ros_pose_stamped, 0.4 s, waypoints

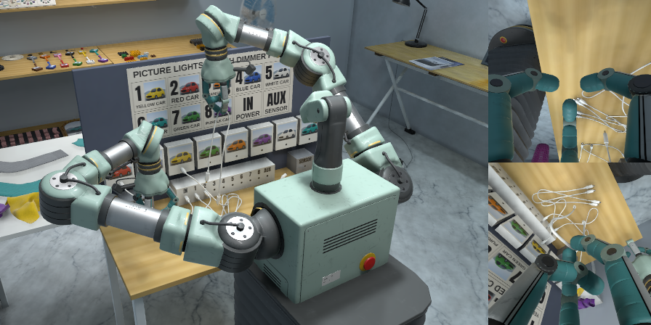R 470 17 417, 4 -9 -99, -34 94 -10, 16, tips 0 29 102, 9 4 147, -9 5 147. L 406 265 167, 0 0 -100, 91 42 0, 28, tips 0 22 132, 19 -11 133, -19 -11 132. Base. Camera -667 623 924, 76 -45 -47, -51 -86 0
right_pose: {position: {x: 0.4699, y: 0.0174, z: 0.4168}, orientation: {x: -0.173, y: 0.984, z: -0.050, w: 0.012}}
right_gripper: {position: 0.0163}
right_thumb: {thumb_x: 0.0000, thumb_y: 0.0286, thumb_z: 0.1024}
right_index: {index_x: 0.0091, index_y: 0.0044, index_z: 0.1473}
right_middle: {middle_x: -0.0086, middle_y: 0.0045, middle_z: 0.1473}
left_pose: {position: {x: 0.4059, y: 0.2645, z: 0.1675}, orientation: {x: -0.538, y: -0.843, z: 0.000, w: 0.000}}
left_gripper: {position: 0.0278}
left_thumb: {thumb_x: 0.0000, thumb_y: 0.0220, thumb_z: 0.1322}
left_index: {index_x: 0.0189, index_y: -0.0110, index_z: 0.1328}
left_middle: {middle_x: -0.0189, middle_y: -0.0108, middle_z: 0.1322}
base: {forward: 0.0000, left: 0.0000, turn_left: 0.000}

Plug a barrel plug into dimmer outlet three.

right_pose: {position: {x: 0.4434, y: -0.0075, z: 0.4068}, orientation: {x: -0.235, y: 0.970, z: -0.064, w: 0.017}}
right_gripper: {position: 0.0135}
right_thumb: {thumb_x: 0.0000, thumb_y: 0.0276, thumb_z: 0.1003}
right_index: {index_x: 0.0070, index_y: 0.0036, index_z: 0.1464}
right_middle: {middle_x: -0.0066, middle_y: 0.0039, middle_z: 0.1464}
left_pose: {position: {x: 0.4061, y: 0.2650, z: 0.1673}, orientation: {x: -0.540, y: -0.841, z: 0.000, w: 0.000}}
left_gripper: {position: 0.0280}
left_index: {index_x: 0.0195, index_y: -0.0107, index_z: 0.1327}
left_middle: {middle_x: -0.0191, middle_y: -0.0108, middle_z: 0.1321}
base: {forward: -0.0005, left: 0.0004, turn_left: 0.000}
